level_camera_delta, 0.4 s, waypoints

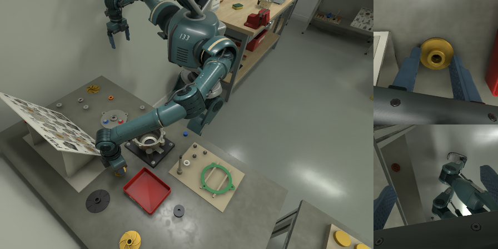R -352 597 1094, 0 100 0, 51 0 86, 110. L -234 749 365, 0 100 1, 63 0 -77, 38. Base. Camera 777, 5 77 63, 100 -6 0

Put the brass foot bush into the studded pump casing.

R499500500 L500507500501501500500 B500500501
